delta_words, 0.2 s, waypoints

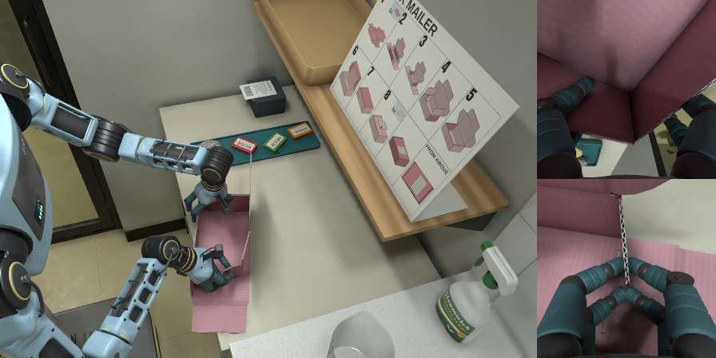R -52 1078 545, 63 77 12, 19 0 -98, 0, tips 19 -7 129, 19 6 130, -19 4 128, -19 -5 129. L -115 1060 747, -17 98 11, -83 -8 -55, 74, tips 18 48 131, 19 -42 131, -19 -46 131, -19 46 131. Base. Camera 1906, 4 78 63, 100 -6 0

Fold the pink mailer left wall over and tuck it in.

R down 10 near 3 tipnear 1t500518490i500471481m500474482r500527482 L down 8 away 10 tipaway 1 ccw 2 tipleft 1 open 8t500496500i500489499m500499500r500500500 B500500500
